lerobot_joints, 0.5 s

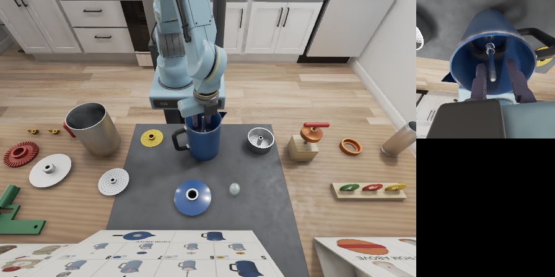R joints -14 19 8 128 -15 39 -7, 410 134 153, 0 0 -100, 38 -92 0, 30. Torso joints 530. Camera 844 136 615, -61 1 -79, 0 100 1
{"j1.pos": -13.9, "j2.pos": 18.5, "j3.pos": 8.3, "j4.pos": 128.2, "j5.pos": -14.8, "j6.pos": 38.8, "j7.pos": -6.7, "grip.pos": 42, "t1.pos": 530.0}

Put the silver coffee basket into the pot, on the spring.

{"j1.pos": -25.8, "j2.pos": 17.2, "j3.pos": 7.7, "j4.pos": 119.6, "j5.pos": -16.3, "j6.pos": 50.5, "j7.pos": 16.4, "grip.pos": 42, "t1.pos": 530.0}
